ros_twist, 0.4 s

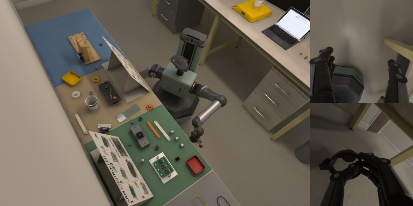R 346 -823 108, -8 -96 -25, -74 -11 66, 0, tips 0 -6 144, 23 2 145, 0 8 147, -23 4 145. L 558 364 467, 0 0 -100, 77 -63 0, 126, tips 0 76 145, 23 -74 147, 0 -74 147, -23 -74 147. Base. Camera 1374 266 2160, -51 -18 -84, -45 89 8

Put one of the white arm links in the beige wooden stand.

right_twist: {linear: {x: -0.130, y: -0.004, z: 0.033}, angular: {x: -0.02, y: -0.12, z: -0.07}}
right_gripper: {position: 0.000}
right_thumb: {thumb_x: 0.000, thumb_y: 0.000, thumb_z: 0.000}
right_index: {index_x: 0.000, index_y: 0.000, index_z: 0.000}
right_middle: {middle_x: 0.000, middle_y: 0.000, middle_z: 0.000}
right_ring: {ring_x: 0.000, ring_y: 0.000, ring_z: 0.000}
left_twist: {linear: {x: 0.000, y: 0.000, z: 0.000}, angular: {x: 0.00, y: 0.00, z: 0.00}}
left_gripper: {position: 0.126}
left_thumb: {thumb_x: 0.000, thumb_y: 0.000, thumb_z: 0.000}
left_index: {index_x: 0.000, index_y: 0.000, index_z: 0.000}
left_middle: {middle_x: 0.000, middle_y: 0.000, middle_z: 0.000}
left_ring: {ring_x: 0.000, ring_y: 0.000, ring_z: 0.000}
cmd_vel: {linear: {x: 0.000, y: 0.000}, angular: {z: 0.000}}
